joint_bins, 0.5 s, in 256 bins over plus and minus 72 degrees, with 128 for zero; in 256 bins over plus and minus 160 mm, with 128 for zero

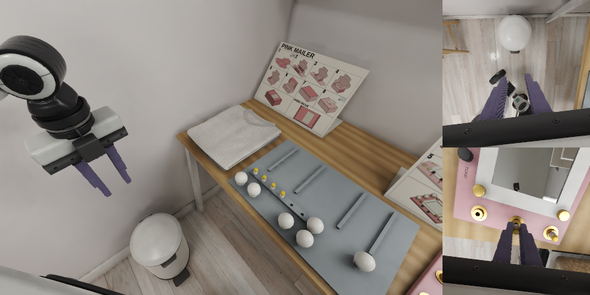R joints 46 112 -92 83 -64 51 -91, 153 -701 69, 0 0 -100, 79 -61 0, 13. L joints 102 77 -93 133 98 -94 -64, 319 303 224, 0 0 -100, 86 -51 0, 36. Torso joints 376. Base. Camera 148 19 585, 67 16 -73, 23 -97 0

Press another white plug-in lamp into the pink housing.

128 125 125 126 129 125 127 1 128 128 128 128 128 128 128 71 128 128 128 128
